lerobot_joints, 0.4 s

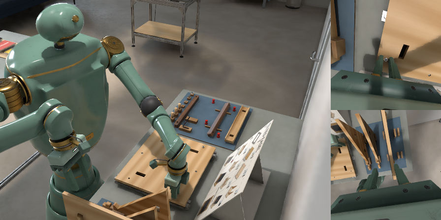R joints 97 59 -71 112 129 -120 78, 472 -279 314, 26 5 -97, 27 -96 2, 45. L joints 62 -3 -45 49 74 -118 -90, 570 52 50, 0 1 -100, -26 96 1, 16. Torso joints 381. Base. Camera 1084 -680 1037, -51 65 -56, 78 63 2
{"right_j1.pos": 96.6, "right_j2.pos": 58.7, "right_j3.pos": -70.8, "right_j4.pos": 111.8, "right_j5.pos": 129.2, "right_j6.pos": -120.4, "right_j7.pos": 77.7, "right_grip.pos": 41, "left_j1.pos": 61.9, "left_j2.pos": -3.4, "left_j3.pos": -44.9, "left_j4.pos": 48.8, "left_j5.pos": 74.4, "left_j6.pos": -118.4, "left_j7.pos": -89.8, "left_grip.pos": 14, "t1.pos": 381.0, "forward.pos": 0.0, "left.pos": 0.0, "turn_left.pos": 0.0}

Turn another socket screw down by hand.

{"right_j1.pos": 96.6, "right_j2.pos": 58.7, "right_j3.pos": -70.8, "right_j4.pos": 111.8, "right_j5.pos": 129.2, "right_j6.pos": -120.4, "right_j7.pos": 77.8, "right_grip.pos": 41, "left_j1.pos": 60.8, "left_j2.pos": -4.2, "left_j3.pos": -42.2, "left_j4.pos": 49.4, "left_j5.pos": 72.1, "left_j6.pos": -119.7, "left_j7.pos": -61.0, "left_grip.pos": 14, "t1.pos": 381.0, "forward.pos": 0.1, "left.pos": -0.1, "turn_left.pos": 0.0}
